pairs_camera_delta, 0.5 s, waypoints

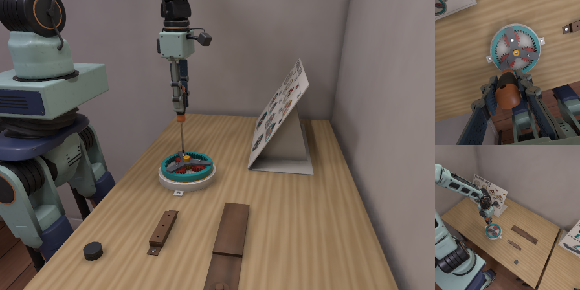R -99 -118 859, 1 91 42, -24 41 -88, 31. Base. Camera 466, -1 -91 -42

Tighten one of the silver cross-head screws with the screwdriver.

position x=-1 y=-6 z=+0 rotation rx=-0.3 ry=-26.4 rz=-12.1 grip=-11 | base forward=+0 left=+0 turn_left=+0.0
